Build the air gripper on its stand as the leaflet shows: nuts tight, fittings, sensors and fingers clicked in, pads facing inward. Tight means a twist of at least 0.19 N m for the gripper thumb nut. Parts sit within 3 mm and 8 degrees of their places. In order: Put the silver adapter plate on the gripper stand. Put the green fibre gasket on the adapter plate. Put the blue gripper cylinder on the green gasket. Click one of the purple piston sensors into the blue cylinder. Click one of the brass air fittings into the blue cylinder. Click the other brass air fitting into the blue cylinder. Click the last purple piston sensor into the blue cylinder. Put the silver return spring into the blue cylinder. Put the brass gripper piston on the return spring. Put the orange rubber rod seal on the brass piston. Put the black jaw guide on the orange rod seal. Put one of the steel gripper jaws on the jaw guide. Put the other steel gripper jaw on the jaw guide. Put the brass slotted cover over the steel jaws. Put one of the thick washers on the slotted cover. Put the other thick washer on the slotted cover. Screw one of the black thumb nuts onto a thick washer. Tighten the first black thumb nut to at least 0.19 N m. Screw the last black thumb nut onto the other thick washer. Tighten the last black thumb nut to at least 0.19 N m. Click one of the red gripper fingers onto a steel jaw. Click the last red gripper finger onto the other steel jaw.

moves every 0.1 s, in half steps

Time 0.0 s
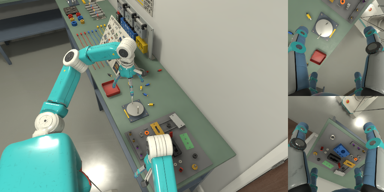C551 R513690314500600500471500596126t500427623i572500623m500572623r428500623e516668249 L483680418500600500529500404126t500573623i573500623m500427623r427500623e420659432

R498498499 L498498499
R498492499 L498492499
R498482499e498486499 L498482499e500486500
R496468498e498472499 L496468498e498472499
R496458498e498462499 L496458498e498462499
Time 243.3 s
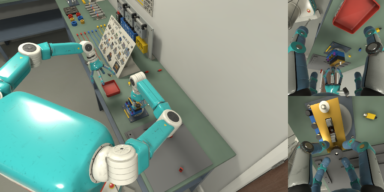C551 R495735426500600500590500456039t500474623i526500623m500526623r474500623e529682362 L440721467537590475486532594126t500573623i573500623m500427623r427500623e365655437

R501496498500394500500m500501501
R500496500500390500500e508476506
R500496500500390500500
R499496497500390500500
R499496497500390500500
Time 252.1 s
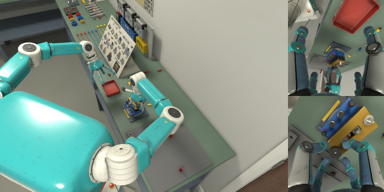C551 R495735426500600500584500554040t500474623i526500623m500527623r474500623e530677363 L440721467537590475486532594126t500573623i573500623m500427623r427500623e365654437

R499498497500390500500
R498496499500390500500
R498494499500390500500
R499496497500390500500e505482504
R499498497499390502500
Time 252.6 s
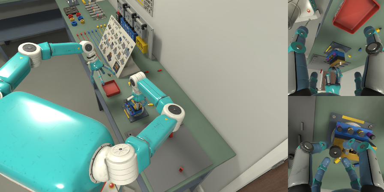C551 R495735426500600500496500600040t500474623i527500623m500527623r474500623e531673364 L440721467537590475486532594126t500573623i573500623m500427623r427500623e365655437

R498498499500390500500
R498498499500390500500
R501496498500390500500
R501496498500390500500
R499498497500390500500e503482503
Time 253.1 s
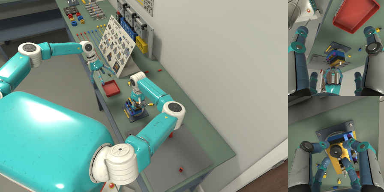C551 R495735426500600500412500548040t500474623i527500623m500527623r474500623e532670365 L440721467537590475486532594126t500573623i573500623m500427623r427500623e365654437

R498498499500390500500
R498496499500390500500
R499498497500390500500
R502496496500390500500
R501496498500390500500
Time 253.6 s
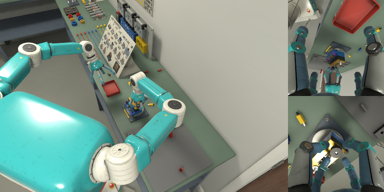C551 R495735426500600500414500449040t500474623i527500623m500527623r474500623e532667365 L440721467537590475486532594126t500573623i573500623m500427623r427500623e365655437

R500496500500390500500
R498498499500388500500e498488504
R499498497502390501500
R501498498502390501500
R501498498500390500500
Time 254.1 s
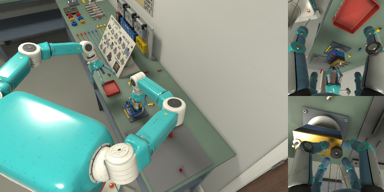C551 R496735426500600500500500400040t500474623i527500623m500527623r474500623e532665366 L440721467537590475486531594126t500573623i573500623m500427623r427500623e365654437

R499496497500398500500
R499496497500436500500
R501496498500476500500
hold
hold
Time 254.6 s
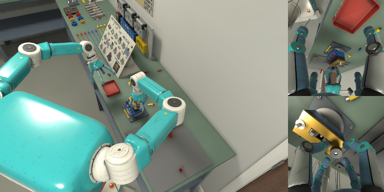C551 R496735426500600500538500408040t500474623i527500623m500527623r474500623e532664366 L440721467537590475486532594126t500573623i573500623m500427623r427500623e365654437

R499502497t500504500i496500500m500496500r505500500
R499506497i495500500m500495500
Rt500504500r505500500
R500504496500508500500t500504500i495500500m500495500r506500500
R501504494498546499500t500504500i495500500m500495500e500500500
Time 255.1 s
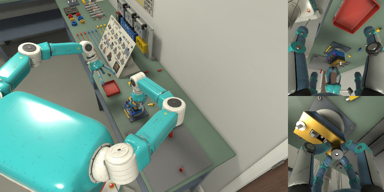C551 R495735426499600501532501405029t500479623i521500623m500521623r480500623e532665366 L440721467537590475486532594126t500573623i573500623m500427623r427500623e365654437

R502504495498588499500t500504501
R502504496498608499500t500499500i499500499m500498499r502500499
R499498497500612500500t500504498i492500496m500491496r510500496
R499496497500610500500t500510494i484500491m500484491r518500490
R500496500500610500500t500514493i479500488m500479488r523500487e497506501
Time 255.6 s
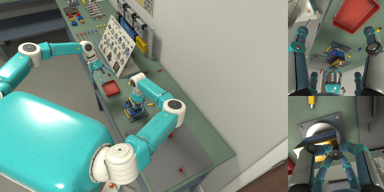C551 R495736426500600500438500421021t500483621i517500622m500517622r483500623e532667365 L440721467537590475486532594126t500573623i573500623m500427623r427500623e365654437

R500494500500610500500t500511494i481500490m500482490r521500488
R498494499500610500500i481500490m500481490r521500488
R498494499500610500500t500513493i478500487m500478487r524500485
R498494499500612500500t500511494i481500489m500481490r521500488e497506501
R498494499500610500500
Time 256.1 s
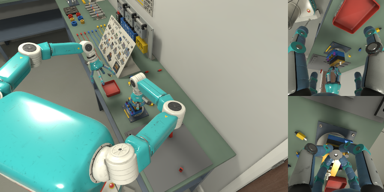C551 R495736426500600500401500514020t500483621i517500622m500516622r484500622e532669365 L440721467537590475486532594126t500573623i573500623m500427623r427500623e365654437

R498496499500610500500
R498496499500610500500
R498496499500610500500
R498496499500610500500t500513493i478500487m500479488r523500486e498506499
R498496499500610500500t500511494i481500489m500482490r521500488
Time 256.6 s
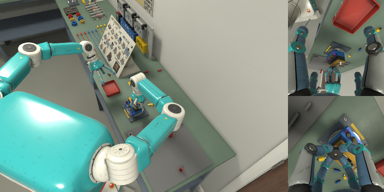C551 R495736426500600500460500592020t500483621i517500622m500516622r484500622e532672364 L440721467537590475486532594126t500573623i573500623m500427623r427500623e365654437

R498496499500610500500t500513493i478500487m500479488r523500486
R498494499500612500500t500515491i475500484m500477485r526500483
R498494499500612500500t500517490i473500482m500474483r529500480
R498496499500610500500t500515492i476500486m500477486r526500484
R497494501500610500500t500516491i475500484m500476485r527500482e496510498
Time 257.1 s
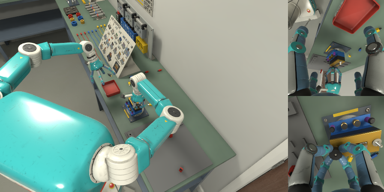C551 R495737426500600499559500581020t500483621i516500621m500516621r483500622e531676363 L440721467537590475486532594126t500573623i573500623m500427623r427500623e365654437

R497494501500610500500t500517490i473500482m500475483r529500480
R497494501502610501500
R498494499503610499500i474500483
R498494499501610498500
R497494501500608500500e492512499
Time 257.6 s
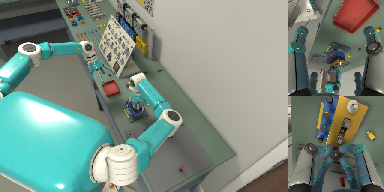C551 R495737426500600499600500490019t500483621i516500621m500516621r483500622e529681362 L440721467537590475486532594126t500573623i573500623m500427623r427500623e365655437

R497494501500610500500
R498494499502602501500
R497494501502564501500
R497494501501524498500
hold
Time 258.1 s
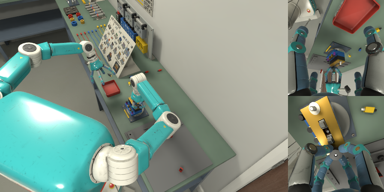C551 R496737426500600500576500435019t500483621i516500621m500516621r484500622e528684361 L440721467537590475486531594126t500573623i573500623m500427623r427500623e365654437

hold
Rt500513493i479500488m500480488r523500486
Rt500504498i492500497m500493497r508500496
Rt500499500i501500500m500501500r499500500
Rt500498500i502500500m500502500r498500500
Rt500497500i503500500m500502500r498500500
Rt500496500i504500500m500503500r497500500
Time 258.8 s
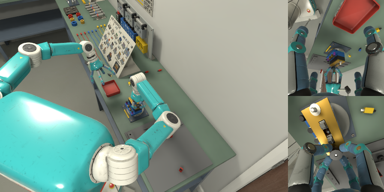C551 R495736426500600500577500436026t500481621i519500622m500520622r480500623e528684361 L440721467537590475486532594126t500573623i573500623m500427623r427500623e365654437

Rt500493501i506500501m500506500r493500500
Rt500492502i506500501m500506501
Rt500493502i505500501
Rt500498501r498500500
hold
R500492496
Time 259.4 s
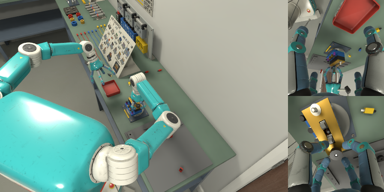C551 R495736426500600500577500436040t500473623i526500623m500526623r473500623e528684361 L440721467537590475486532594126t500573623i573500623m500427623r427500623e365654437

R500488496500492500500i501500500
R499490497500454500500
R498496499500412500500e508478506
R500496500500394500500
R501498498500392500500
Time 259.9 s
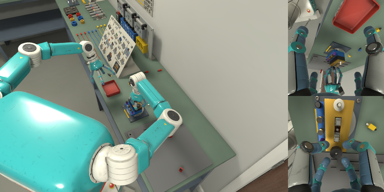C551 R495735426500600500599500485040t500473623i527500623m500526623r473500623e529680362 L440721467537590475486532594126t500573623i573500623m500427623r427500623e365654437

R499498497499390502500
R499498497500388500500
R500496500500390500500
R500496500500390500500
R501498498500390500500e506480505
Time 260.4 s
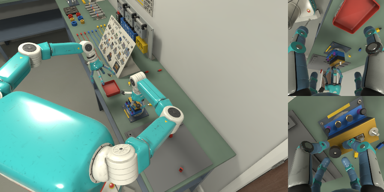C551 R495735426500600500564500577040t500473623i526500623m500526623r473500623e531676363 L440721467537590475486532594126t500573623i573500623m500427623r427500623e365654437

R501498498500390500500
R498496499500390500500
R499496497500390500500
R499496497500390500500
R499498497500390500500
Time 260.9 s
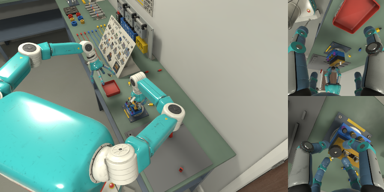C551 R495735426500600500466500594040t500473623i526500623m500526623r473500623e532672364 L440721467537590475486532594126t500573623i573500623m500427623r427500623e365655437

R498498499500390500500e499486506
R498498499500390500500m500501500
R499498497500390500500
R502498496500390500500
R501496498500390500500
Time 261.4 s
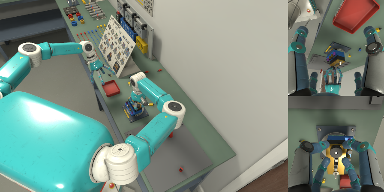C551 R495735426500600500402500519040t500473623i526500623m500527623r473500623e532669365 L440721467537590475486532594126t500573623i573500623m500427623r427500623e365655437

R499496497500390500500e500484504
R499496497500390500500
R500496500500390500500
R498498499500390500500
R499498497502390501500
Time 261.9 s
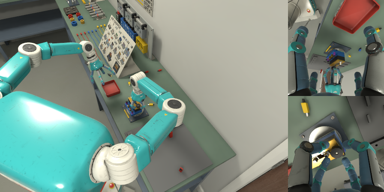C551 R495735426500600499434500425040t500473623i526500623m500527623r473500623e532666366 L440721467537590475486532594126t500573623i573500623m500427623r427500623e365654437

R499498497502390501500
R499498497500390500500
R499498497500390500500e497490507
R498496499500396500500
R500496500500434500500
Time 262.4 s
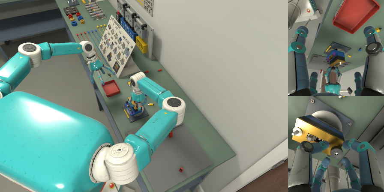C551 R495735426500600500528500404040t500473623i526500623m500527623r473500623e532664366 L440721467537590475486532594126t500573623i573500623m500427623r427500623e365655437

R499498497
hold
hold
hold
hold
R498500499i492500500m500491500r508500500
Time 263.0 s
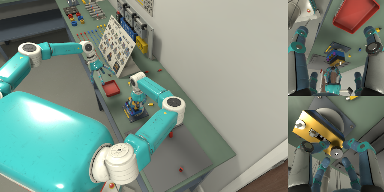C551 R495735426500600499538500407040t500473623i526500623m500527623r474500623e532664366 L440721467537590475486532594126t500573623i573500623m500427623r427500623e365654437

R498504499i488500500m500488500r511500500
R499504497i488500500m500488500r512500500
R499504497t500501500i495500499m500495499r505500499
Rt500506498i494500496m500492495r505500496
R501504498500506500500t500508498i493500495m500491494r506500495
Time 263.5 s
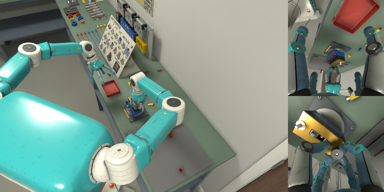C551 R495736427500600500537500407032t500475622i518500623m500520624r482500622e532664366 L440721467537590475486531594126t500573623i573500623m500427623r427500623e365654437

R501504498500546500500t500508498i492500495m500489494r507500496
R501502498498588499500
R502504496498608499500m500488495r507500497
R498500499500610500500t500503499i491500496m500489495r509500496e497506503
R498500499500610500500t500502498i490500495m500488494r510500495
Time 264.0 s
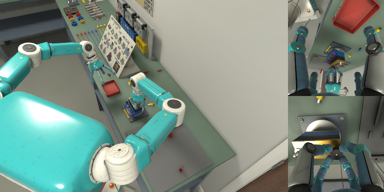C551 R496736426500600500456500410023t500482620i517500622m500518622r483500621e532666366 L440721467537590475486531594126t500573623i573500623m500427623r427500623e365655437

R498498499500612500500t500503499i488500495m500487494r511500495
R498498499500612500500t500503498i487500493m500486493r512500494
R498498499500610500500t500504499i486500493m500485493r513500494e498506499
R498498499500610500500t500504498i485500492m500483492r514500493
R496498498500610500500t500505498i483500491m500482491r515500492
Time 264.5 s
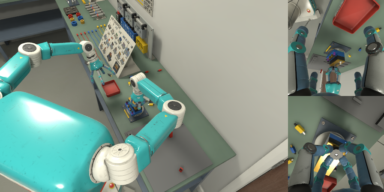C551 R496736426500600500400500493021t500483620i517500621m500517622r484500621e532668365 L440721467537590475486531594126t500573623i573500623m500427623r427500623e365654437

R496498500500610500500t500506497i482500490m500482490r516500491
R497498501500610500500m500481489r518500490
R497498501500610500500t500507496i480500489m500480489e498508499
R497498501500610500500t500508495i479500488m500479488r519500489
R497496501500610500500t500509495i478500487m500478487r520500488
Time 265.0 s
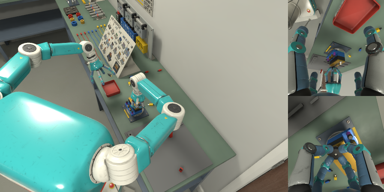C551 R495737426500600500442500582018t500483619i516500621m500514620r485500620e532671364 L440721467537590475486532594126t500573623i573500623m500427623r427500623e365655437

R498496499500612500500t500511495i477500487m500479488r521500488
R498496499500610500500t500513494i476500485m500478487r523500487
R498496499500610500500t500514492i475500484m500477486r524500485
R498496499500610500500t500515492i473500483m500475484r526500484e500506496
R499496497500610500500t500516491i472499482m500474483r527499482
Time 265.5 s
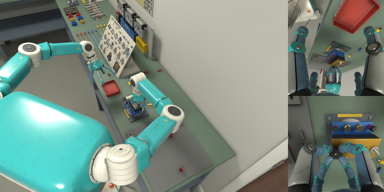C551 R495736426500600500541500591019t500483620i516500622m500515621r484500621e531675363 L440721467537590475486531594126t500573623i573500623m500427623r427500623e365654437

R499496497500610500500t500517490i471499480m500473481r529499480
R498498499501610498500i470499479m500472481r529499480
R498498499501612498500t500514492i474499483m500476485r525499484
R497496501500612500500t500517490i471499480m500472481r529499480
R497496501500610500500t500519488i468499476m500469478r532499477
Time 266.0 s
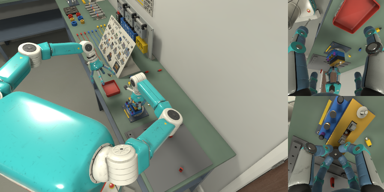C551 R496736426500600499599500511019t500483620i516500621m500515621r484500621e529679362 L440721467537590475486531594126t500573623i573500623m500427623r427500623e365654437

R497496501502610501500t500520487i467499475m500468476r533499475e495514496
R496496500503610499500t500521486i466499474m500467475r534499474
R497496501500604500500i466499473m500466474r534499473
R497496501500566500500i466499473r534499473
R497496501500526500500i466499473r534499473
